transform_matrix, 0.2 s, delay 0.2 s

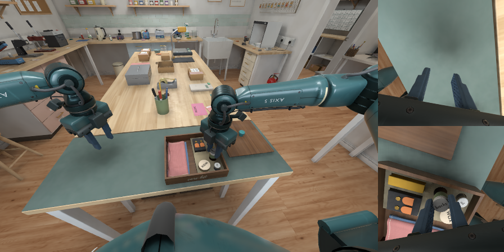R 393 -147 58, -1 0 -100, -87 -49 1, 26. L 455 224 112, -1 0 -100, 86 -50 -1, 40. Base. Camera 113 -13 437, 75 -12 -66, -16 -99 0
right matrix: 0.491 -0.871 -0.007 0.393 -0.871 -0.491 -0.002 -0.147 -0.001 0.007 -1.000 0.058; gripper: 0.026
left matrix: 0.504 0.864 -0.006 0.455 0.864 -0.504 0.000 0.224 -0.003 -0.006 -1.000 0.112; gripper: 0.040
base: 0.000 0.000 0.000

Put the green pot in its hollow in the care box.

right matrix: 0.491 -0.871 0.000 0.394 -0.871 -0.491 -0.004 -0.149 0.003 0.002 -1.000 0.046; gripper: 0.000
